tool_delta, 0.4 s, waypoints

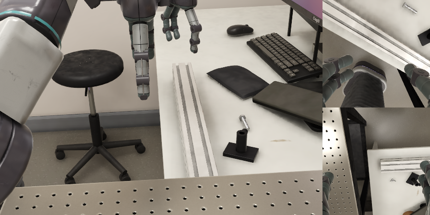R -41 284 637, 0 100 0, -4 0 100, 126, tips 0 -75 146, 12 74 147, -12 74 147. L 36 382 1019, -1 100 0, 51 1 -86, 77, tips 0 52 146, 12 -42 144, -12 -42 144. Camera 615, -2 49 87, 100 4 0

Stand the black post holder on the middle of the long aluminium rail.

R500500500500500500500 L511598552499501469484t500488496i500506495m500506495
